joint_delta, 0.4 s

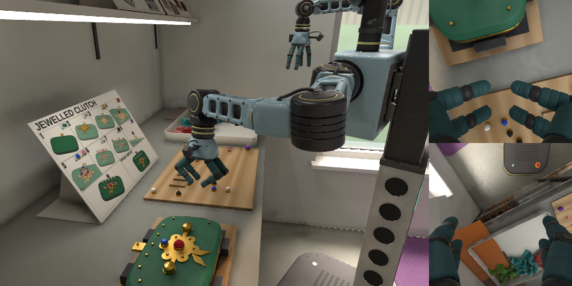R joints -1 140 24 114 -36 84 123, 365 -248 327, 0 0 -100, 0 100 0, 112, tips 19 -66 131, 19 66 131, -19 66 131, -19 -66 131. L joints 95 111 -101 126 -103 90 29, 293 484 84, -4 15 -99, 97 23 0, 22, tips 19 19 109, 19 -19 110, -19 -19 109, -19 19 109. Torso joints 629. Base. Camera -167 1001 476, 58 -73 -36, -78 -62 0

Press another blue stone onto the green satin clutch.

R500500500499501501500500 L492411466525517498818499t500499500i500500500m500500500r500500500 B500500500
